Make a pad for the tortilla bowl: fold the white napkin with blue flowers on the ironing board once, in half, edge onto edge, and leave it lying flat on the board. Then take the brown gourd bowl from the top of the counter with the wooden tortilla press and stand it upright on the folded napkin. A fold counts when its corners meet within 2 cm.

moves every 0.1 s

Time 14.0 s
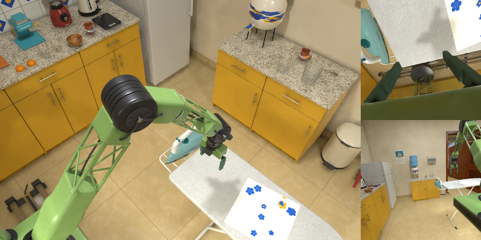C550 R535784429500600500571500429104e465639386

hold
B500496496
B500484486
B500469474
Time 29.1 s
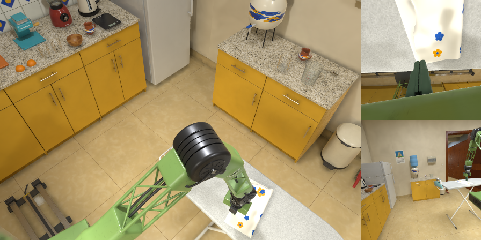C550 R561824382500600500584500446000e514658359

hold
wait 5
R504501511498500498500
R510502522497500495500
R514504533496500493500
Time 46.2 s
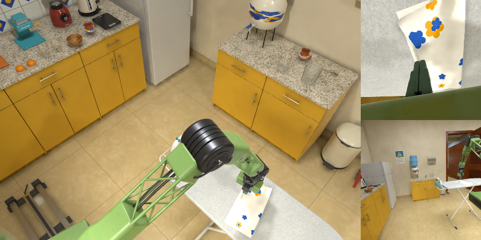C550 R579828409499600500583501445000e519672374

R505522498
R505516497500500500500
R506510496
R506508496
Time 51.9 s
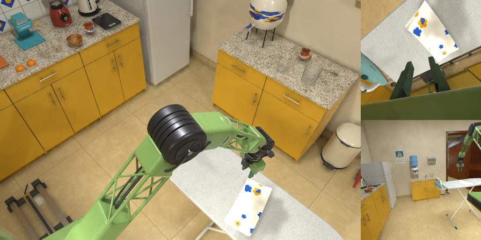C550 R573783413499600500548500412036e496647367

B495524512
B495528514
B495532515
B494536517
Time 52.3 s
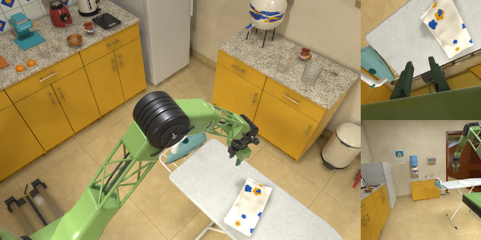C550 R559784430499600500552500414036e485647380

B494540520
B494543522
B494547523
B494551524
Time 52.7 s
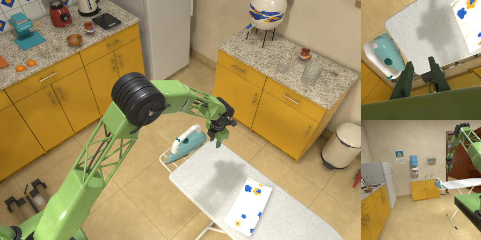C550 R540783451500600500556500417036e466647400

B495555526
B497557527
B498560528
B498563529
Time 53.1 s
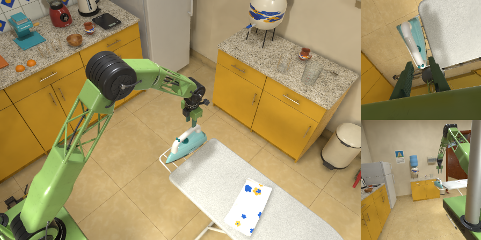C550 R508783487500600500564500423036e441647427

B499565530
B502566531
B503568532
B504569533
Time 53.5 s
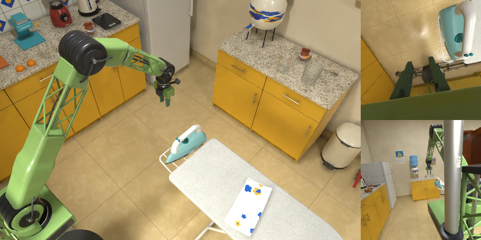C550 R472784522500600500571500429036e411647456

B507570533
B509570533
B510570532
B511570532
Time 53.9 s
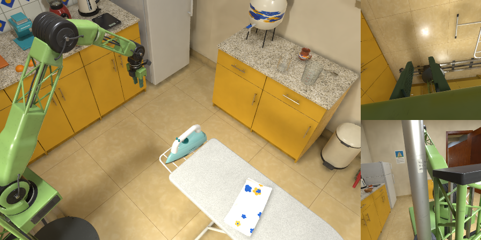C550 R432783559500600500578500437036e379647487

B514569532
B516567532
B516565532
B517563531
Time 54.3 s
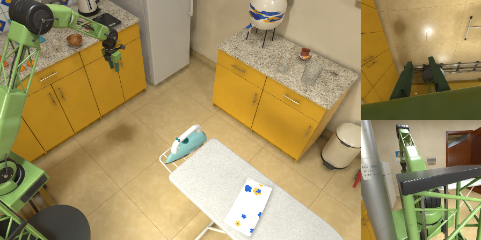C550 R392783592500600500583500445036e346647515

B518561530
B519558529
B520555528
B520552526
